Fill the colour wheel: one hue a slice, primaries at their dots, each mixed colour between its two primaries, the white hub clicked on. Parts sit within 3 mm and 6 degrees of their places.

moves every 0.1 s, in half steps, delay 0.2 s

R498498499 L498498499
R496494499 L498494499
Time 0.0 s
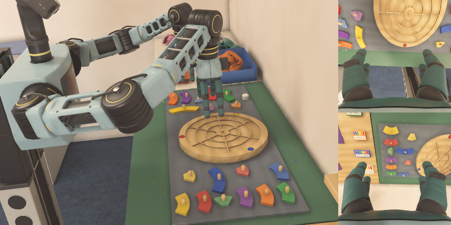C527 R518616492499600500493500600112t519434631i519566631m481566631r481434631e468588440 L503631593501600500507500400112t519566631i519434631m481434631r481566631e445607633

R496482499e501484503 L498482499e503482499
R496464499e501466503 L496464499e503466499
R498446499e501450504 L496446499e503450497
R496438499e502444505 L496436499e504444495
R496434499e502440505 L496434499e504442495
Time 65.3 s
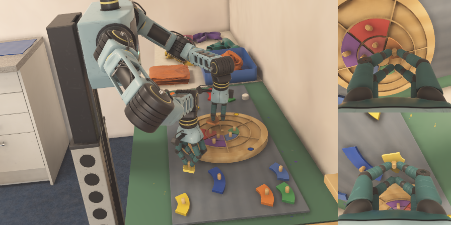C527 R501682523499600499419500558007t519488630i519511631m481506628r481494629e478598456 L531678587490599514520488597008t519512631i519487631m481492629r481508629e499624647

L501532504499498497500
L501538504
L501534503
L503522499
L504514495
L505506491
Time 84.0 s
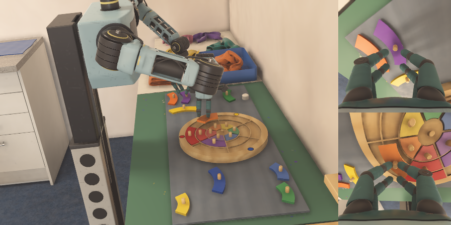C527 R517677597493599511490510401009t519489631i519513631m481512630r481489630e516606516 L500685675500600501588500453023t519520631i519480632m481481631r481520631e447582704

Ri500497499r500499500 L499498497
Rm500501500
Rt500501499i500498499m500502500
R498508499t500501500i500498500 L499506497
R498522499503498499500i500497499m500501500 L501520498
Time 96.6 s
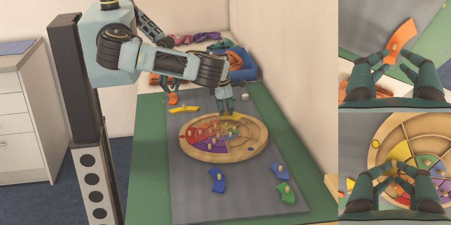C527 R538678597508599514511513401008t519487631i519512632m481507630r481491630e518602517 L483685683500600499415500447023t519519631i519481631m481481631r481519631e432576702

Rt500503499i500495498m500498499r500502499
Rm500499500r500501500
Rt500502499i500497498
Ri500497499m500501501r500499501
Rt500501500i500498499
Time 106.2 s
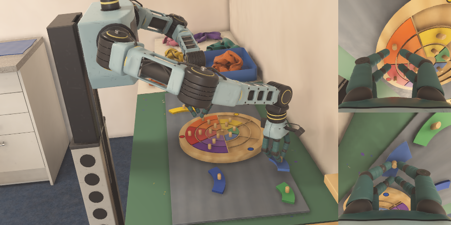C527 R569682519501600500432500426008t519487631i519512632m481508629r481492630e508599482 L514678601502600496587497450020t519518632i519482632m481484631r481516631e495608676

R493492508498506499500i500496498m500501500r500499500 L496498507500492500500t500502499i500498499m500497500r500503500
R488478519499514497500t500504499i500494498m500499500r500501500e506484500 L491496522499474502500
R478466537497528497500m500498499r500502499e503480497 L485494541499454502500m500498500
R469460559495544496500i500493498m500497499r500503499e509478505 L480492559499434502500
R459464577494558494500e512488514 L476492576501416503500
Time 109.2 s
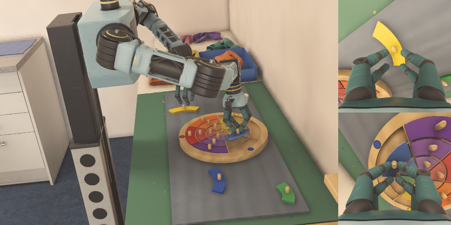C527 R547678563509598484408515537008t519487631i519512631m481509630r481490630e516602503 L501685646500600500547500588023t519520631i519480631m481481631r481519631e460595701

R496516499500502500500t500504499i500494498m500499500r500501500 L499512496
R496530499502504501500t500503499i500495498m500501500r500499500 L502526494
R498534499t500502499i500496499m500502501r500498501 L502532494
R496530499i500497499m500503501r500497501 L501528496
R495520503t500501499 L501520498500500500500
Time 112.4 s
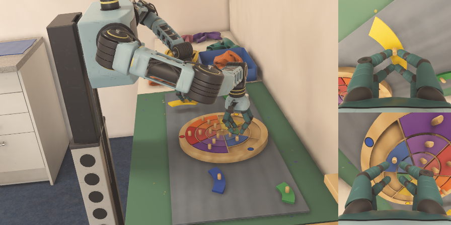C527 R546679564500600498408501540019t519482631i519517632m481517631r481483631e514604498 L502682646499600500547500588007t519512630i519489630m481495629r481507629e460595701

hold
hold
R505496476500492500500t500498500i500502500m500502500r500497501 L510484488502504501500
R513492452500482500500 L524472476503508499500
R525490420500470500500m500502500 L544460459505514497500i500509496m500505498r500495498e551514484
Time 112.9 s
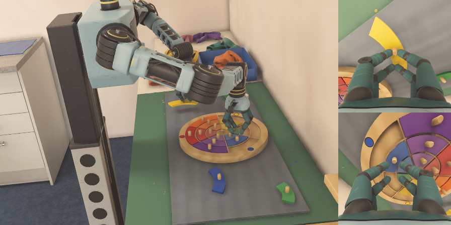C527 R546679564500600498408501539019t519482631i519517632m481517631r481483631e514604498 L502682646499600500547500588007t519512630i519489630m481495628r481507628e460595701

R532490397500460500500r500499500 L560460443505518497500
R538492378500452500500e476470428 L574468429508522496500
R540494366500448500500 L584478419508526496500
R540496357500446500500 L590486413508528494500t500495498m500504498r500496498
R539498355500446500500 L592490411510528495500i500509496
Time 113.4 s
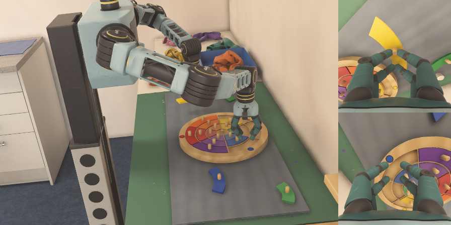C527 R552678546500600498401501516023t519480631i519519632m481519631r481481631e511601488 L513675636501600504557496582007t519512630i519489630m481494629r481507629e470599697

R539502353500444500500 L592494411510528495500
R541504356500444500500 L592496411509528497500
R541506354500444500500 L592502411509528497500
R538510357500446500500 L592506413509528497500
R533520372500452500500 L585510422508526496500
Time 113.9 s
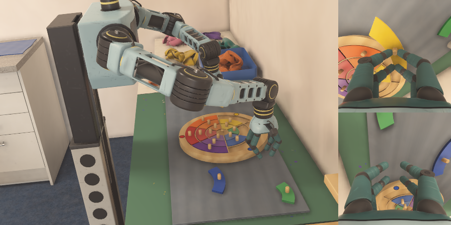C527 R561678517501600499403500477023t519480631i519519632m481519631r481481631e504596474 L533674619504599510572490569007t519512630i519489630m481494629r481507629e491607681

R529530392500460500500 L574510431508524496500
R520534422499470497500 L556512446506518495500
R512532447499480497500 L541510462504514495500
R504522472 L523508480
R501510490498494499500
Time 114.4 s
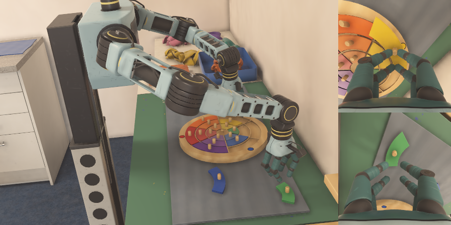C527 R567683494500600500413500450023t519480631i519519632m481519631r481481631e500597471 L549676604507599515582486556007t519512630i519489630m481494629r481507629e504609662

hold
hold
R497498501
hold
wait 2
R496496505 L496500505
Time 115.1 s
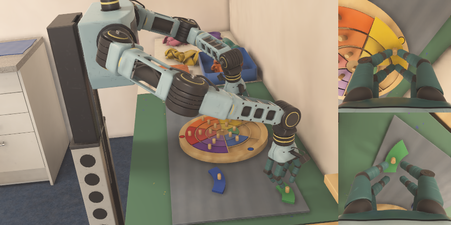C527 R568685492500600499415500447023t519480631i519519632m481519631r481481631e501599472 L551677602509598515583484554007t519512630i519489630m481494629r481507629e505609658

hold
hold
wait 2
R499510502 L497516501
R501522503 L498530499499498502500
R501528503 L498534499
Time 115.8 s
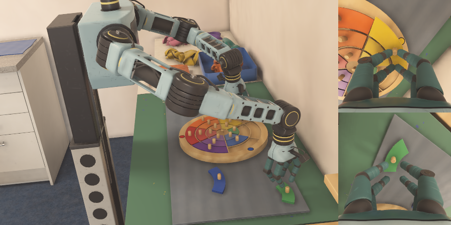C527 R568685492501600499415500447023t519480631i519519632m481519631r481481631e501598472 L551677602509598515583484554007t519512630i519489630m481494629r481507629e505609658

R499526502 L500528500
R499518502 L499518497
R499510502t500505500i500494500m500495500r500505500 L495510494
L492506491
Rt500506500i500494500m500495500r500505500 L492504491498500499500
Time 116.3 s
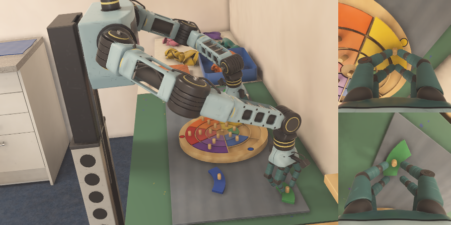C527 R569690492500600499415500447023t519480631i519519632m481519631r481481631e502601474 L551683602508599515583485554007t519512630i519489630m481494629r481507629e505611657

Rt500501499i500498499m500499499r500502499 L495502496491500503500
Rt500506498i500491496m500491497r500509497 L499500504482500509500
R497496501t500502500i500498500m500497500r500503500 L501502509475500513500
R497492501t500505499i500492498m500493498r500506498 L503504511475500513500t500493497m500506497r500494497
R497486501t500510496i500485494m500488495r500512495 L501504509i500509496
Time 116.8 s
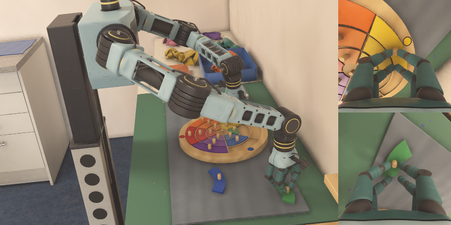C527 R569691492500600499415500447010t519486631i519513631m481514630r481487630e502601475 L550684601506599511583489555007t519512630i519489630m481494629r481507629e504612657

R497480501t500513494i500479490m500484492r500516492 L501504504t500495498i500507497m500504498r500495498
R497468501t500510495i500484492m500491495r500510495 L499504502498500499500t500499500i500503499m500501500r500499500
R500458500t500508497i500486494m500493497r500507497 L497500501t500502500i500499500m500499500r500501500
R500456500t500507498i500487495m500495498r500505498 L497494501t500504500i500497500m500497500r500503500
R499462502i500488495m500495498 L497486501m500496500r500504500
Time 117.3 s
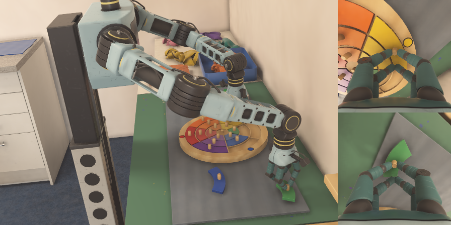C527 R569688492501600499415500447006t519488630i519511631m481506628r481494628e502600473 L551685602500600500583500555008t519512630i519488630m481494629r481507629e503613660

R497476501m500496498r500504498 L497470501t500502500i500497500m500497500r500503500
R497486501t500506498i500490496m500497499r500503499 L497458501m500494501r500505501
Rt500505498i500491496m500498499r500502499 L497464501t500501501i500498501m500494502r500505502
Ri500492497m500499500r500501500 L497478501i500498501m500494502r500505502
Rt500504498i500493497m500500501r500499500 Lm500495501r500504501
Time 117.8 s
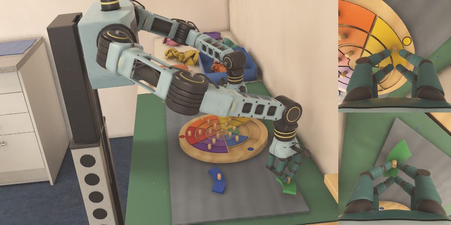C527 R569682492501600499415500447007t519488631i519511631m481507628r481494629e501597471 L551681602501600501583499555015t519516630i519485630m481490629r481511629e503611661

Lm500497501r500503501
Rt500504499i500494498 Li500499500
Ri500493497m500499499r500501500
R496490511t500505499i500492497m500498499r500502500 L498498512t500502500i500497500m500497500r500503500
R493476529501500498500m500499499 L499496531
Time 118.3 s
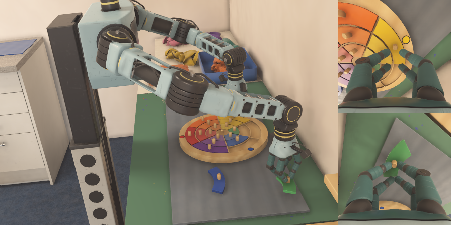C527 R569682492501600499415500447008t519487631i519511631m481507630r481492629e501597471 L551679601501600501583499555018t519517631i519483631m481483631r481517631e503611661

R489464557t500504499i500493498r500501500 L498494554t500502500
R481458588499502496500t500503499i500495498m500501500r500499500e508480502 L496492574500502500500
R476462616500502494500i500496498m500502500r500498500 L497492591
R470474635500502494500t500502499i500496499m500503501r500497501 L499492604
R470486650500500494500i500497499m500503501 L502492614
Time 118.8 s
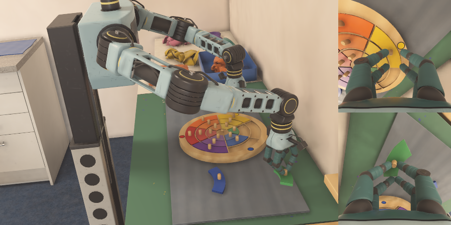C527 R568677499502600499415501447008t519487631i519511631m481508629r481493629e501595471 L551678608501600501583499555023t519519631i519480631m481481631r481519631e501610666

R468494656500500494500i500496499m500502501 L503494618501502503500
R468496658500500492500t500503499i500494498m500499500r500501500 L501496618
R468498656i500493497m500498499r500502499 L499498617
R469498654502502492500t500504499 L498500615
R471498654502502492500 L496504614500502500500
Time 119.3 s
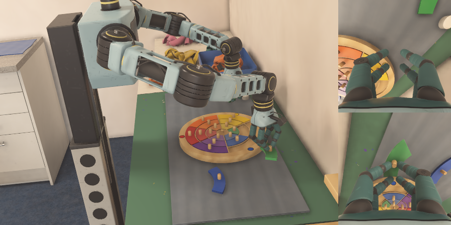C527 R562674529507600499415505448009t519487631i519512631m481510630r481490630e507596478 L551677631500600501584500554023t519519631i519480631m481480631r481520631e493606679

R471500654502502492500i500494498e543512599 L498508615
R473500655500500492500 L498510615e469480532
R474504645i500495498 L498516606
R474508632500500494500t500503499 L499526590
R475512607502500494500m500501501r500499501 L500532569
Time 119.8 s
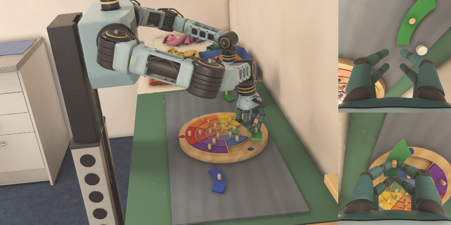C527 R557674560512599499415509449008t519487631i519511631m481509629r481492629e515598496 L551678654500600500585500553023t519519631i519480631m481480631r481520631e485602688

R479514579 L498532547502502501500
R486510550 L497524529
R492506527i500496498 L496514513
R495502509501500498500t500502499i500496499m500501500r500499500
Ri500497499
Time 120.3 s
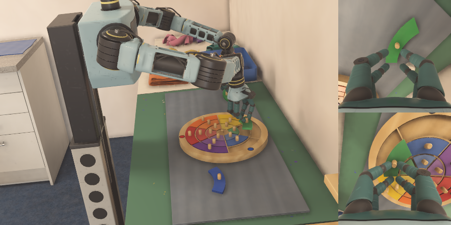C527 R553677582515599499415512449008t519487631i519512631m481510630r481491630e518601513 L551684668499600500585500553023t519519631i519480631m481480631r481520631e483602690

R498498499501500498500
Ri500496498
Rt500503499i500493498m500498499r500502499
Rt500504499m500497499r500503499
R497500495t500505498i500492497m500496498r500504498 L499496496
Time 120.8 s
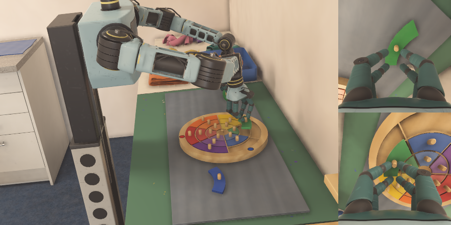C527 R553677583515599499415513449009t519487631i519512631m481510630r481490630e518602514 L551685669499600501585500552023t519519631i519480631m481480631r481520631e482602690

R498500493m500497499r500503499 L500496494
Ri500493498m500499500r500501500
Rt500504499i500494498
hold
Rt500503499m500501500r500499500
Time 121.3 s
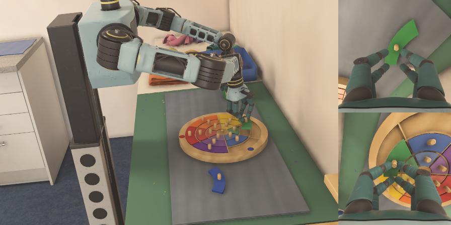C527 R553677583516599499415513449008t519488631i519511631m481508629r481493629e518602514 L551685669499600501585500552023t519519631i519480631m481480631r481520631e483602690

Ri500495498
R499500497t500502500i500496499m500502501r500498501
R498512499m500502501r500498501 L500508500
R496528499500502500500 L503520503
R496534499t500502499m500502501 L503528503
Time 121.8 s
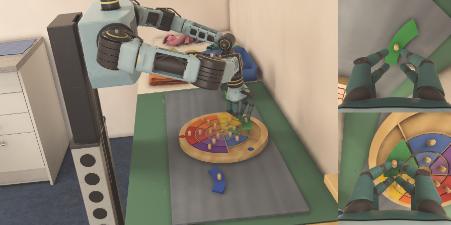C527 R553677583516599499415513449008t519487631i519512632m481509629r481492629e518602514 L551685669499600501585500552023t519519631i519480631m481480631r481520631e483602690

R496530499i500497498r500498500 L503532503
R494520498 L502524501
R489512496t500501499m500501500 L500516500t500495500i500505500m500504500r500496500
R486506498i500497499 Lm500505500r500495500
R486502498t500503499i500495498m500499499r500501499 Lt500495500i500506500
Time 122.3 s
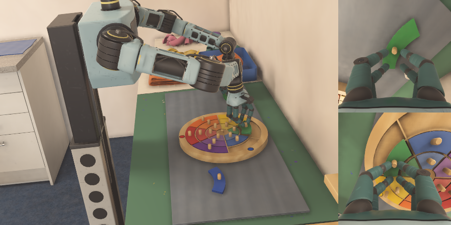C527 R553683583515599499415513449009t519487631i519512631m481511631r481490630e517604515 L552690669499600501585500553023t519519631i519480631m481480631r481520631e484604688

R492500498501500511500t500505498i500492497m500495498r500505498 Lt500496500i500505500m500505500r500495500
R499500497500500521500t500507497i500489496m500493497r500508497 Lt500498499i500504499m500503499r500497499
R504500499500500527500m500493498 Lt500492497i500511495m500511496r500489496
R506502500499500529500 L499496497t500489496i500516493m500515494r500485494
R506502500t500506498m500497499r500503499 L499488497t500489496m500514494r500486494
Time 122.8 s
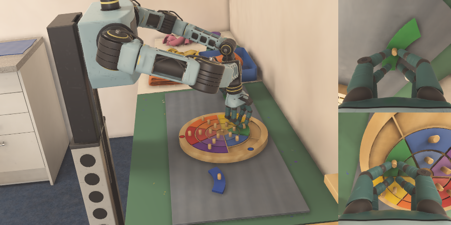C527 R551684583511599499414509449008t519488631i519511631m481508629r481493629e516605516 L552691670499600501585500552010t519513631i519487631m481486631r481514631e484605688

R503504499500500508500t500505499i500492497r500502499 L496480499t500491496m500508496r500492496
R499502497t500502500i500497499m500499500r500501500 L496468499t500493497i500513495m500505498r500495498
R497500497501500498500t500499500i500501500m500501500r500499500 L497458497t500494498i500511496m500504499r500497499
R499494497t500497500i500503500m500503500r500497500 L499456497t500495498i500510496m500503499
R499486497t500496500i500504500m500504500r500496500 L499460497m500502499r500498499
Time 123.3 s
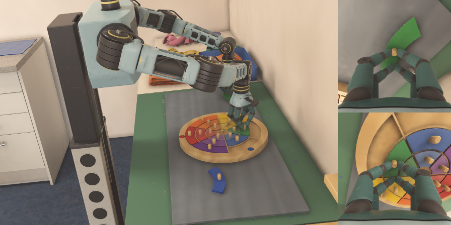C527 R552685583499600498414498449008t519487631i519511631m481507629r481493629e516606520 L552689670500600501585500552007t519511630i519488631m481494628r481506628e484604688

R501472498m500504500 L499474497t500495498i500508497m500501499r500499499
R499458497t500499500i500504500m500506501r500495501 Lt500496498
R499462497t500499500m500506501r500495502 Li500507497
Rm500505501r500494502 L497496497i500508497
Rm500504501 Lt500494498i500510496m500504499r500496499
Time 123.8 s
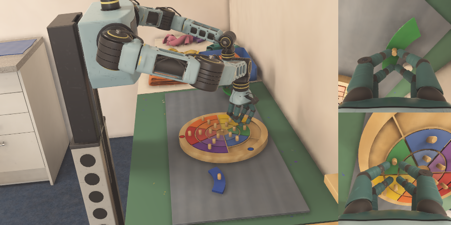C527 R552681583499600498414499450016t519483631i519516631m481512630r481489629e517604519 L552682669500600501585500553008t519512630i519488631m481493628r481507628e483601690

Lt500492497i500512495m500506498r500494498
Lm500506497
Rr500499500 Li500513494
R494498492t500498500i500502500m500503500r500497500 L499490489500508500500t500493498i500512496m500504498r500496498
R488496479 L498476472501524498500i500511496
R479494460t500498500 L500464448501546496500t500494498i500510496m500503499r500497499
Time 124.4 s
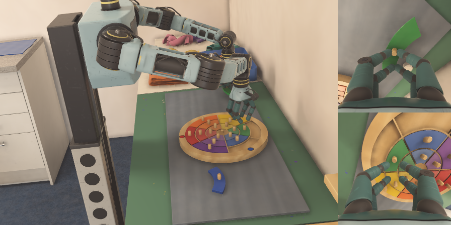C527 R552678583499600498414498449019t519483631i519518631m481517631r481483631e517603518 L552682669499600501585500552007t519511630i519488631m481494628r481506628e483601690

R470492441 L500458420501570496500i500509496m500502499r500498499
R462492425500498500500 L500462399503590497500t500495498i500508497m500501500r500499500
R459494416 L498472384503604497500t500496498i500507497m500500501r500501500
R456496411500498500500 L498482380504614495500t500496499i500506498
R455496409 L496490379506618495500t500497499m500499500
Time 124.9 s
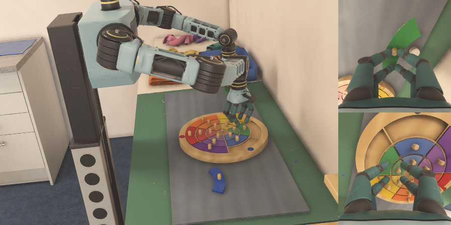C527 R548677575500600498414499449023t519481631i519520631m481520631r481481631e517602508 L553676659502600501598498521007t519511631i519488631m481493628r481507629e484600689

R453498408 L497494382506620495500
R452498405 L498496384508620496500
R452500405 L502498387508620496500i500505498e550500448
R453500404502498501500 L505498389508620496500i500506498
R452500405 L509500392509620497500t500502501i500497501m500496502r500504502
